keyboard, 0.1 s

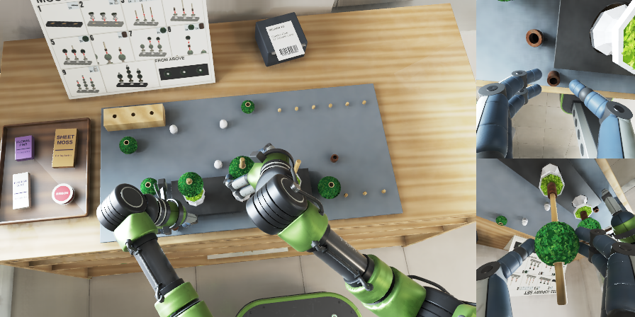R 8 853 273, -41 86 29, -61 -3 -79, 50, tips 0 -34 145, 12 33 147, -12 34 147. L -164 1040 188, 0 100 0, 99 0 11, 36, tips 0 27 145, 12 -26 147, -12 -26 147. Camera 1082, -1 94 33, 100 1 0

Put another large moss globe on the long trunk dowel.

R> f8 x15 L> f2
